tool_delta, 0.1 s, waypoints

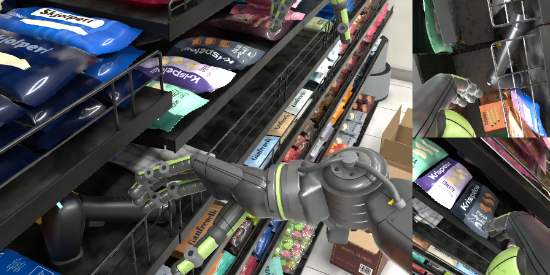R 169 269 723, 0 100 0, -88 0 47, 96, tips 15 -12 123, 21 106 124, 4 106 125, -13 107 122, -28 104 102. L -48 390 389, -81 47 -35, 45 12 -89, 88, tips 15 5 124, 21 -98 125, 4 -98 125, -12 -99 122, -28 -99 105. Camera 1581, 0 55 83, 100 0 0

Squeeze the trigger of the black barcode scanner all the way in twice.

done
